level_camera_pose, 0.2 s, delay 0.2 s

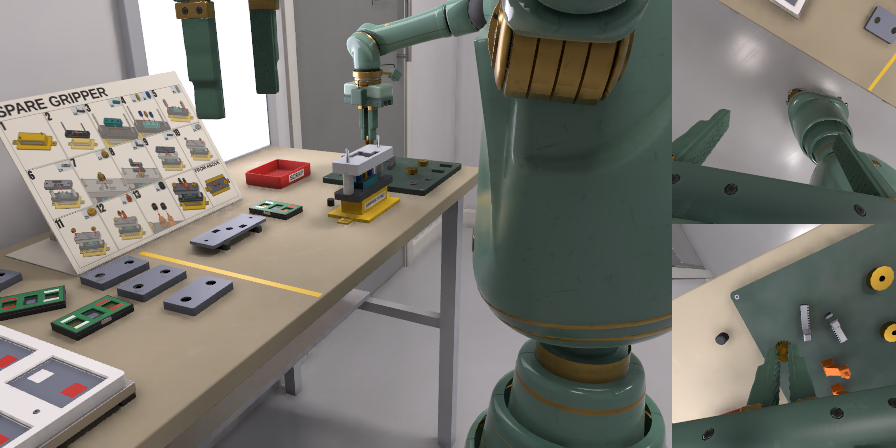R 65 330 1467, 0 100 1, 76 1 -65, 11. L -83 77 532, 0 100 0, 26 0 97, 110. Base. Camera 400, -1 35 94, 100 4 0
R516583617500600501576501435011 L479519383500600500526500597110 B500500500

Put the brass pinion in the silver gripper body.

R514570594500600500576500435000
